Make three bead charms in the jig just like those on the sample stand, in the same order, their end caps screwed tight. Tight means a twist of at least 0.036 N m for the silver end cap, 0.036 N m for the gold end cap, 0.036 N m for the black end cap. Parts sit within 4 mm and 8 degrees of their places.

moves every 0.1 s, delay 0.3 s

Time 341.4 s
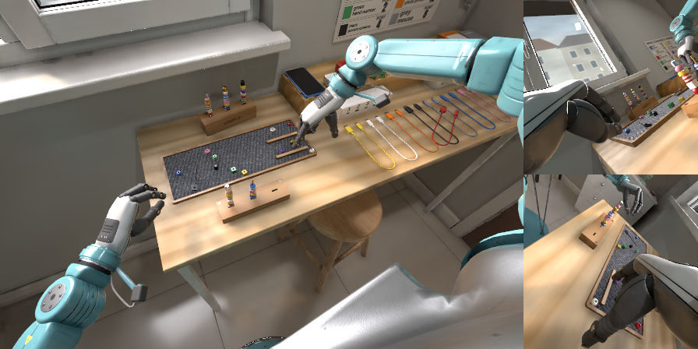C553 R532618369507600502405507470070t515488623i515601625m506544574e591545326 L442617320530559575501579438002t515462624i521445625m504444625e413603200

Rt500512487i500492490
Rt500511484i500489483
Rt500509488i500490484
Rt501511494i501491491
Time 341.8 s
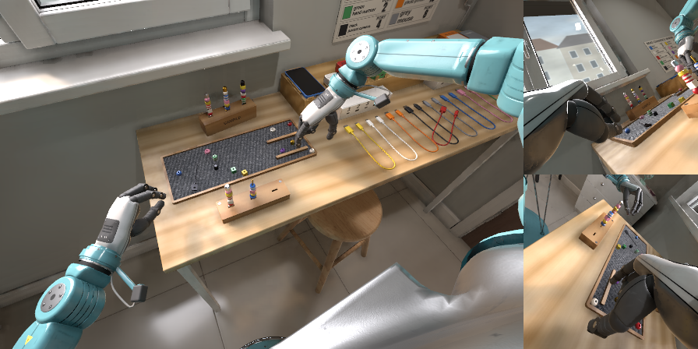C553 R532618369507600502405507470047t516505623i516590626m506544574e591545325 L442617320530559575501579438002t515462624i521445625m504444625e413603200

Rt501510498i501490498
Rt501511499i501489500
Rt500499499i500500499
Rt499494500i500499500
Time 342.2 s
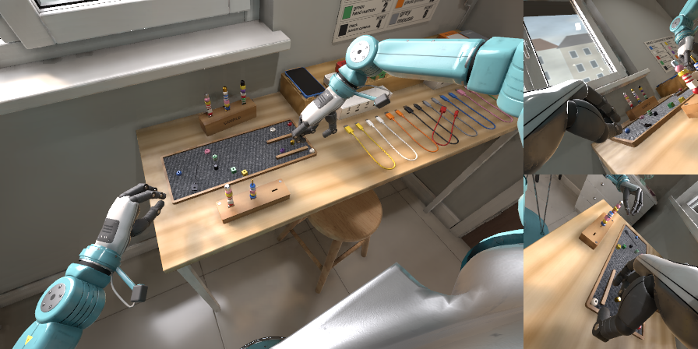C553 R532618369507600502405507470027t516519607i516576608m506544574e591545325 L442617320530559575501579438002t515462624i521445625m504444625e413603200

Rt500498500i500496500
Rt501502500i501495500
Rt501504500i501496500
Rt500505500i500498500
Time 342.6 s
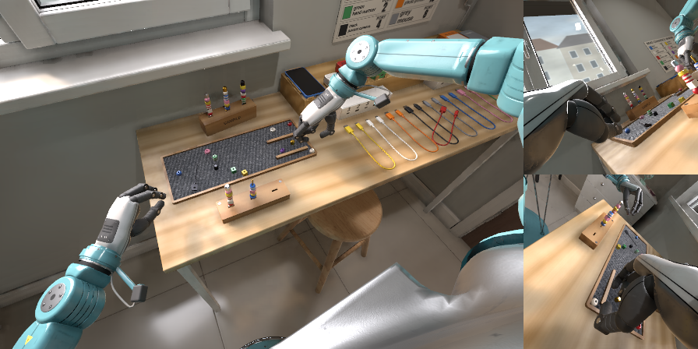C553 R532618369507600502405507470019t517523606i517570608m506544574e591545325 L442617320530559575501579438002t515462624i521445625m504444625e413603200

Rt500504500
Rt500503500
Rt500500499i500498499
Rt500499500i500499500
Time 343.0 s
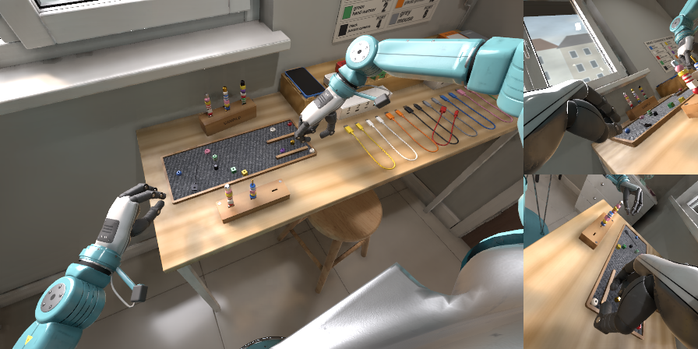C553 R532618369507600502405507470014t517526607i518565608m506544574e591545326 L442617320530559575501579438002t515462624i521445625m504444625e413603200

R500501500t500500499i500499499
Rt500501500i500501500
R500502500i500501500
R500502501i500500501
R500503501i500499500
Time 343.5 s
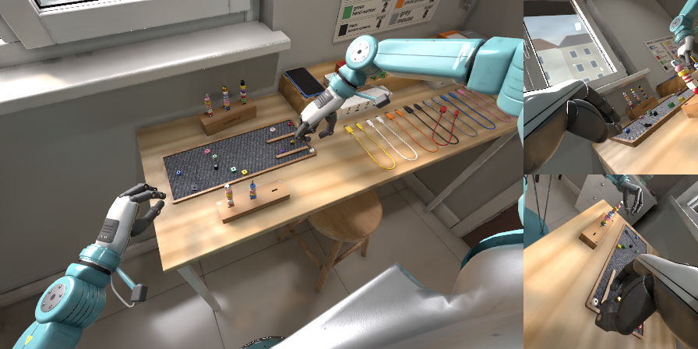C553 R532618369507600502405507470011t517528606i518564608m506544574e591545325 L442617320530559575501579438002t515462624i521445625m504444625e413603200

R500504500
R500506500
R500508500
R499510499
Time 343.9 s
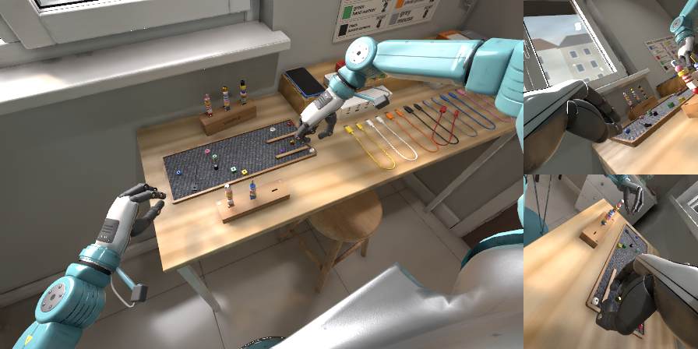C553 R532619369507600502405507470011t517529606i518565608m506544574e591546326 L442617320530559575501579438002t515462624i521445625m504444625e413603200

R500511498
R500511499
R500510500
R500509501
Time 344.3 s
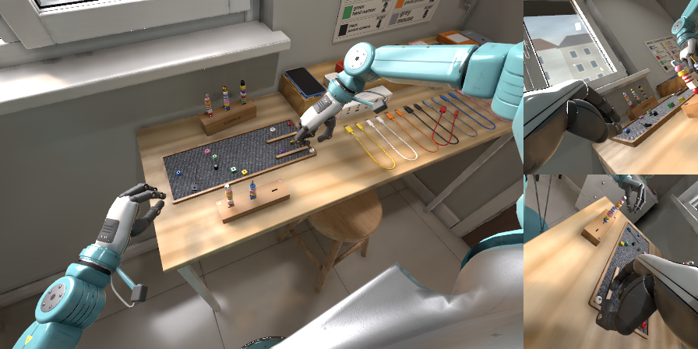C553 R532622369507600502405507470010t517529606i518565608m506544574e590547326 L442617320530559575501579438002t515462624i521445625m504444625e413603200

R500507501
R500505501
R500503500
hold
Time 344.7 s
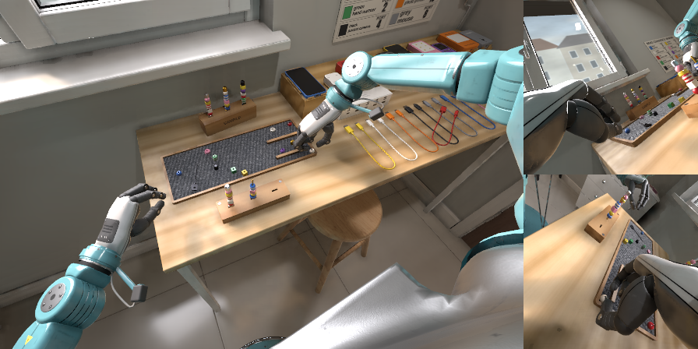C553 R532627369507600502405507470010t517529606i518565608m506544574e589549326 L442617320530559575501579438002t515462624i521445625m504444625e413603200

hold
hold
R500502500
R501504500
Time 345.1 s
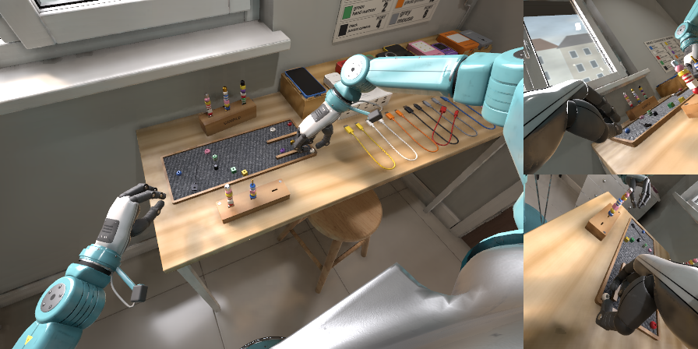C553 R532628369507600502405507470010t517529606i518565608m506544574e589549326 L442617320530559575501579438002t515462624i521445625m504444625e413603200

R501506500
R500505500
R500504501
R501503501
hold
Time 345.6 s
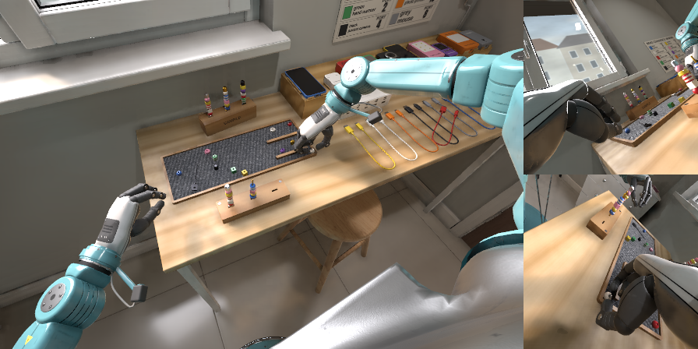C553 R532629369507600502405507470010t517529606i518565608m506544574e588550326 L442617320530559575501579438002t515462624i521445625m504444625e413603200

hold
Rt500502500i500497500
Rt500505500i500495500
hold
Rt501499500i501495500
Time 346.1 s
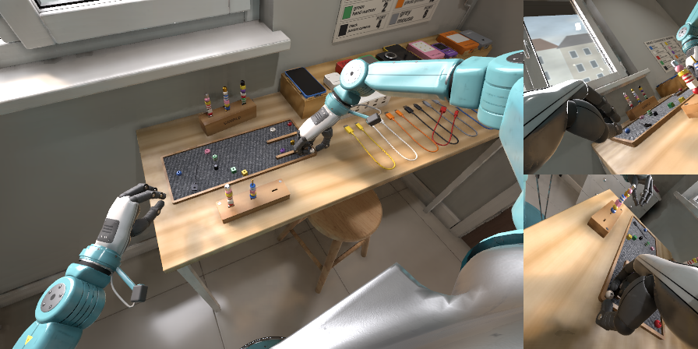C553 R532631369507600502405507470010t517529606i518565608m506544574e588551326 L442617320530559575501579438002t515462624i521445625m504444625e413603200

Rt501499499i500499499
Rt501502498i501498498m500500499
Rt500504498i500498498m501500497
Ri500497499
